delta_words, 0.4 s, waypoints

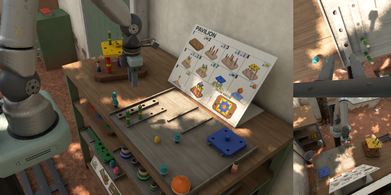R -52 521 824, 0 100 0, 35 0 -94, 31. Base. Camera 1533, 0 59 81, 100 0 0

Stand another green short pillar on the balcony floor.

R right 25 down 38 near 61 ccw 1 B500500500
